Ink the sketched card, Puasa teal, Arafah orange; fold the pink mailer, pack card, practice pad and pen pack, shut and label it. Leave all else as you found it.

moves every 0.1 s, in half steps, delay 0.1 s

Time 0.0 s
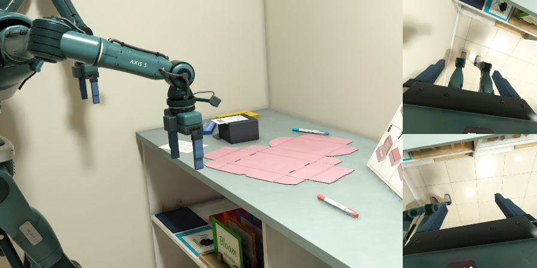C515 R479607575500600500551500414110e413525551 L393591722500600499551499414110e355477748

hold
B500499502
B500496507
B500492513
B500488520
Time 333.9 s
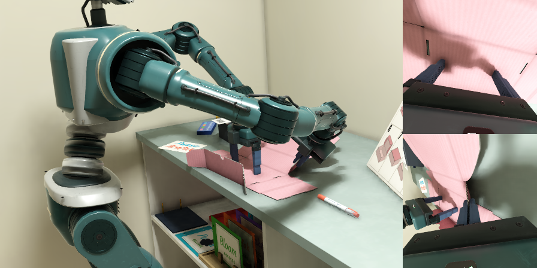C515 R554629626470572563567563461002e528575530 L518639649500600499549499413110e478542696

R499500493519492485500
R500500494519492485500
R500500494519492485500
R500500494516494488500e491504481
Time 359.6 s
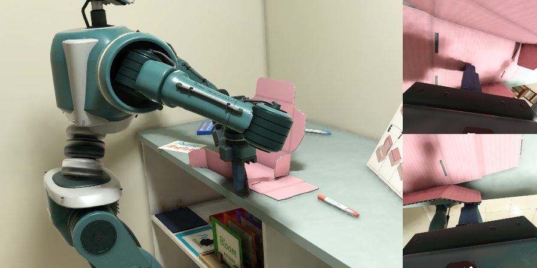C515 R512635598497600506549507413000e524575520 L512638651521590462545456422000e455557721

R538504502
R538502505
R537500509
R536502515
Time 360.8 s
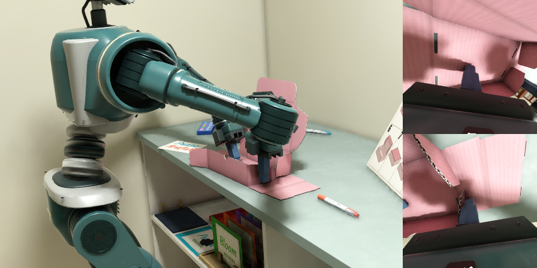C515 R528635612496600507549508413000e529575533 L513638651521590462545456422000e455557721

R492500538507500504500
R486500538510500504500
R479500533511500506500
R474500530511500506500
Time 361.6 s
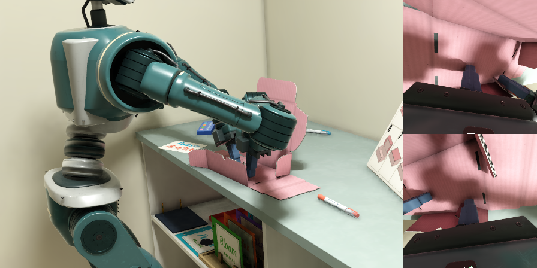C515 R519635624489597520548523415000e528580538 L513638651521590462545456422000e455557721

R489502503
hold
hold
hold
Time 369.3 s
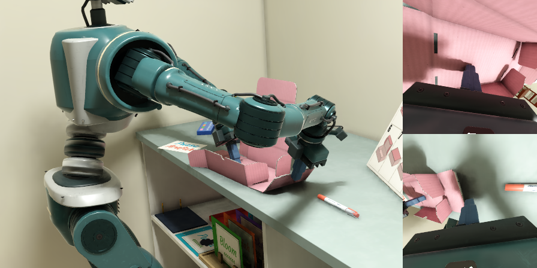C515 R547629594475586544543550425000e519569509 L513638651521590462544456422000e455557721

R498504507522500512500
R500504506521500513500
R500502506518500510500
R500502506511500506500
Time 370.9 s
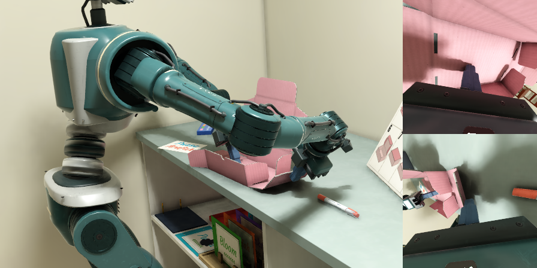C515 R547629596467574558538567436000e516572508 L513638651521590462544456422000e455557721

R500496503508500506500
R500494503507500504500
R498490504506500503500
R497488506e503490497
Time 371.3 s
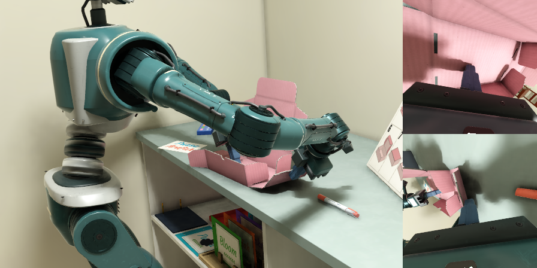C515 R546628596465570562535571439000e516573508 L513638651521590462544456422000e455557721

R497488508501500501514
R497488508501500501507
R497488508501500501509
R497488508
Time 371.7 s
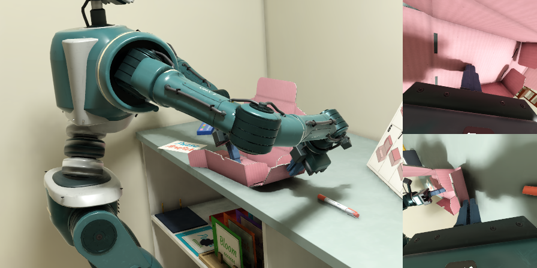C515 R545625598464569563535572440004e517571507 L513638651521590462544456422000e455557721

R496488510500500500510
R494488511499500499500
R494488514497500500506
R493488515
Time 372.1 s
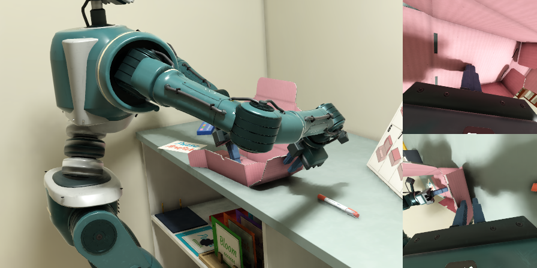C515 R544622600465570562535571439020e517571508 L513638651521590462544456422000e455557721

R492488518499500499506
R492490518499500499500
R491492520497500500506
R490494521
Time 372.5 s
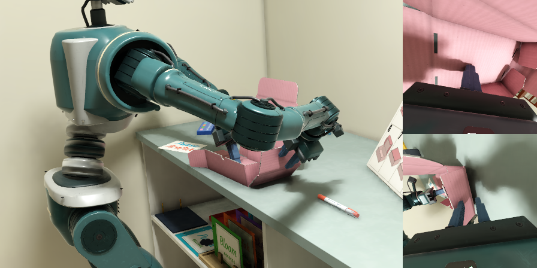C515 R542619604465571561536570438032e518570509 L513638651521590462544456422000e455557721

R490494521499500499506
R491498520
R491500520497500500506
R491502520
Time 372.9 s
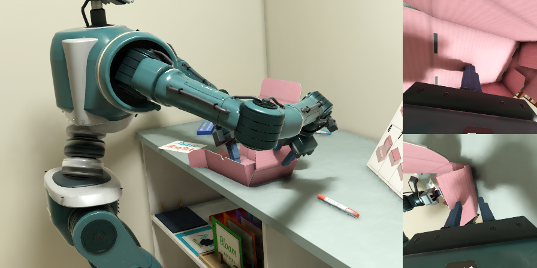C515 R539618608466572560536569437044e519571511 L513638651521590462544456422000e455557721

R490502521499500499506
R490506518497500497500
R491506517496500498506
R492508518
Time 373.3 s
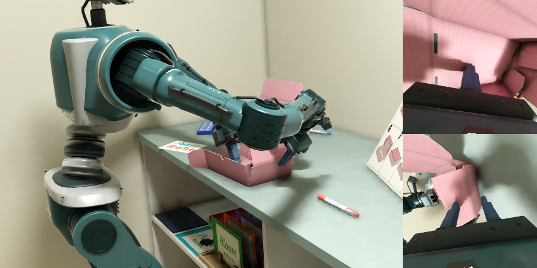C515 R537618612467574559537568436056e521571513 L513638651521590462544456422000e455557721

R492508518
R496508510
hold
hold
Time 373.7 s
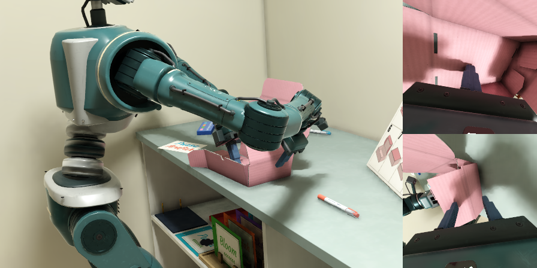C515 R536619614467574559537567436056e521572514 L513638651521590462544456422000e455557721

hold
R496504510499500499504
R490506518499500499506
R488506525497498500500
R488506525496500498500
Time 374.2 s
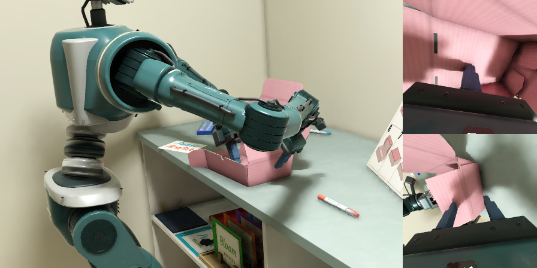C515 R534619616467574559537567436062e522573515 L513638651521590462544456422000e455557721

R492506521
R494506517
R495506515
R494506514499500499496
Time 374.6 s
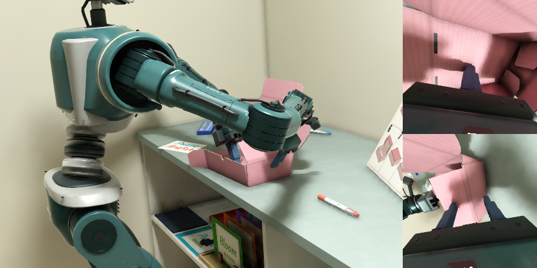C515 R532621621468576557538565434061e523574519 L513638651521590462544456422000e455557721

R495508513493500496500
R497508511486500494494
R497508508483500491500e518486524
R497510508482500490500
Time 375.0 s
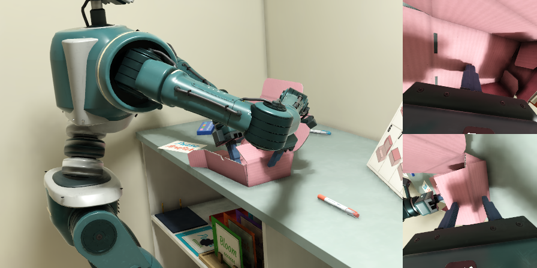C515 R531622623471581552540559430055e526573523 L513638651521590462544456422000e455557721

R496512510482500490500
R497512508483500491500
R498512507483500491500
R498514504482500490496
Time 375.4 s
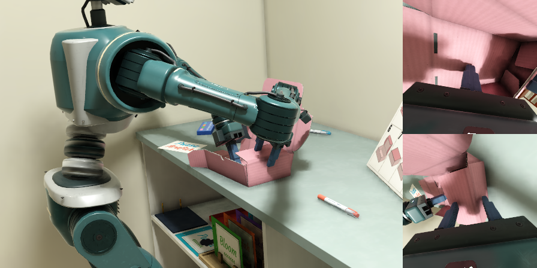C515 R530623624477588541544547423055e529571528 L513638651521590462544456422000e455557721

R500514503483500491500
R500516500482500492496
R500516500483500494500
R500518500485500493500
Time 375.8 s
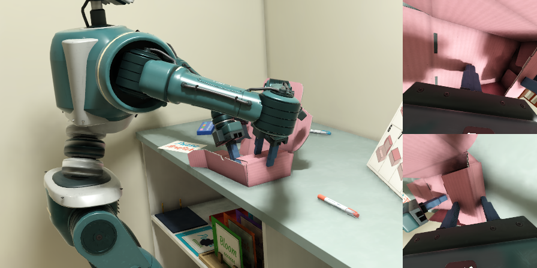C515 R530624625484594530547534419049e531570534 L513638651521590462544456422000e455557721

R500522500485500493500
R500524500486500494496
R501528499486500494500
R501530499487500495500
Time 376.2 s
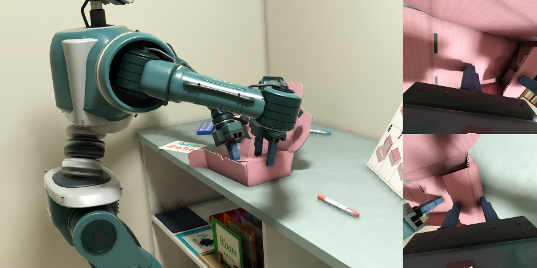C515 R530625624488597523548525416046e532569537 L513638651522590462544456422000e455557721

hold
R501530499493500498500
hold
hold
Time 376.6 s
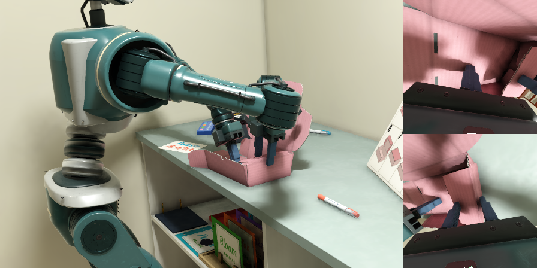C515 R530625624490597520549522416045e532569538 L513638651522590462544456422000e455557721

hold
R501526499 L497508500
L494494500
R501522499 L490474501
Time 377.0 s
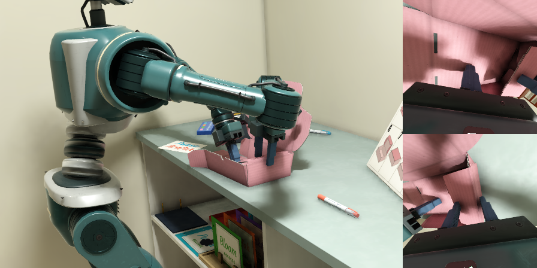C515 R530625624490598520549522416045e532569538 L513638651521590462544457422000e455557721

R501520499 L487452501500498500500
R500518500 L485444495
R500516500 L478446482e496466504
L472448468e503466500
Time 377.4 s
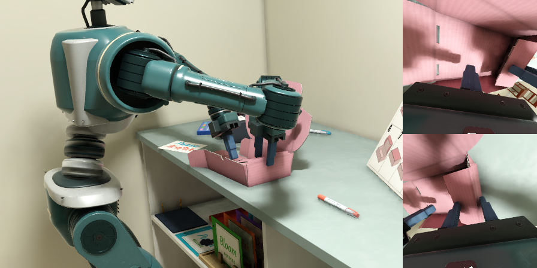C515 R530625624490598519549522416045e532569539 L509628650522590462545457422000e452551724

L467456460e507474496
L457470455
L453486454
L454506458
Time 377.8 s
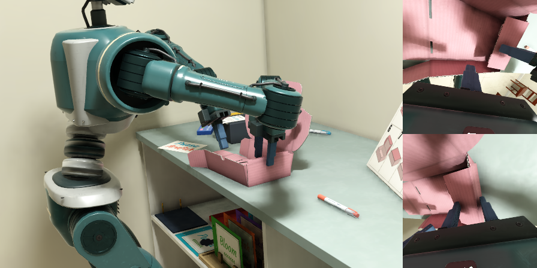C515 R530625624490598519549521415045e532569539 L501619641522590463545457422000e454547723

L464522465
L482536481
L497540494
L508528503e506510494
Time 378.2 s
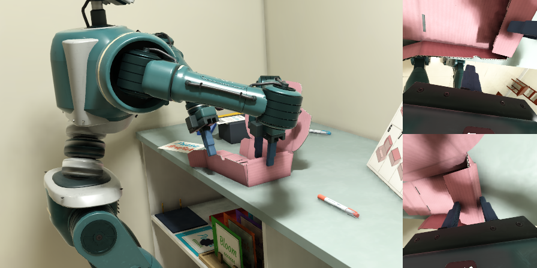C515 R530625624490598518549521415045e532569539 L494624634521590463545457422000e456553721

L513514507
L513504507
L513502507
L513500507
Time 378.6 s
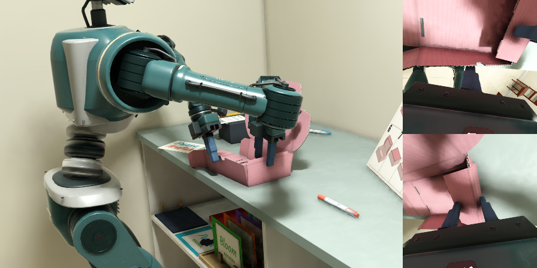C515 R530625624490598518549521415045e532569539 L496627636521590462545457422000e457552721

L513500507
L511500506
L508502506
L507502504
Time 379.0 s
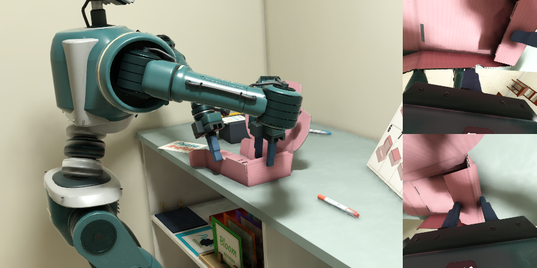C515 R530626625490598518549521415045e532569539 L498627637521590462545457422000e457552721

hold
hold
hold
hold
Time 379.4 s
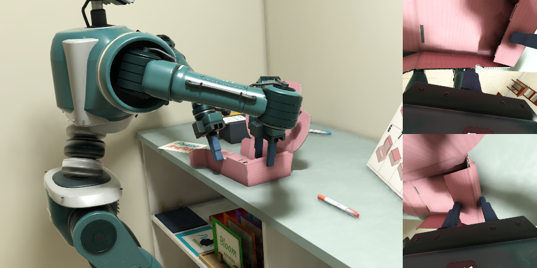C515 R530626625491598518549521415045e532569539 L499627637521590462545457422000e457552721

L497500500
L490494498
L483480500
L481468509500500500520
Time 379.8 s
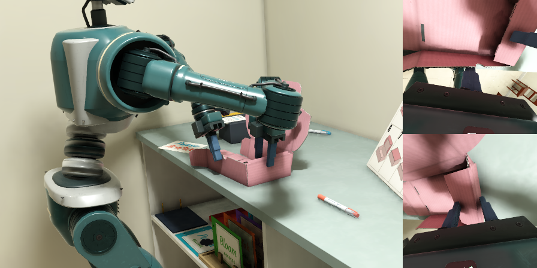C515 R530626624490598518549521415045e532569539 L497626637521590462545457422000e456551722

L488462528501506499500
L499462545502514496500
R500508500 L508474564502522490500
L514488581503528486500e431482532
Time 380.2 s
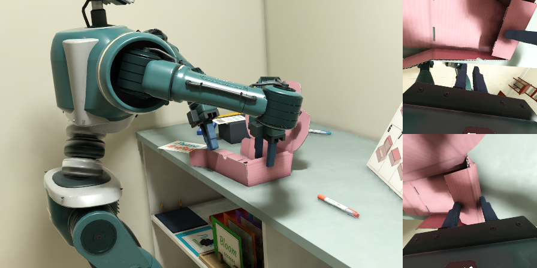C515 R530626624490598518549521415045e532569539 L496618643521590462541457420019e449546725

L515496585505532485500e434490527
L518500580505532485536e443498521
L520504570503532486500
L521506560505532485500
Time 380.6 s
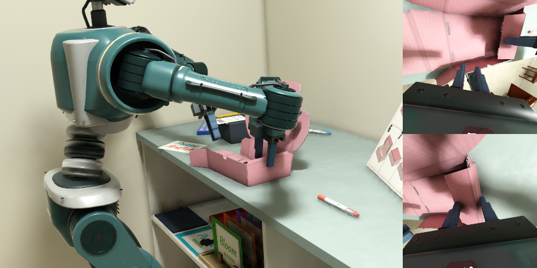C515 R530626625490598518549520415045e532569539 L500616662523588459513455411029e433545732

L520506550503532483500
L519506546503534483500
L520508544505534485500
L523508542505532485500
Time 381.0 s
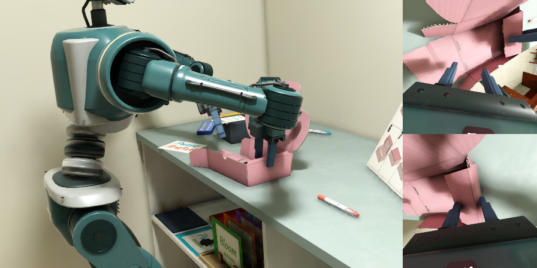C515 R530626625490598518549520415045e532569539 L504618673523586455485457411056e429548733

L523510539505532485500
L524510540503532483500
L523510542503532483500
L523508542503532483500e509508497
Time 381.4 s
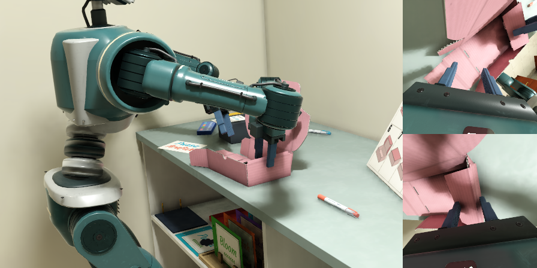C515 R530626625490598518549520415045e532569539 L509619682522585452459463416056e429551733

L523506542506532483500
L522510540505532485500
L519518529503526486500
L517526515503520489500
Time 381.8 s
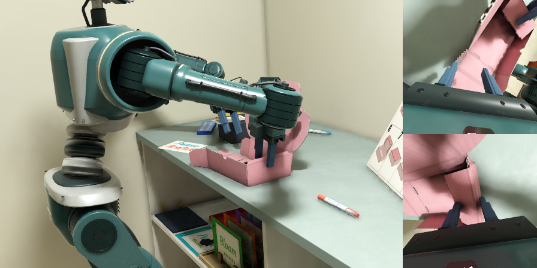C515 R530626625490598518549520415045e532569539 L514621690520584449437471428056e432554732

L513528499
L510530488
L509532483500500500500
L508530482
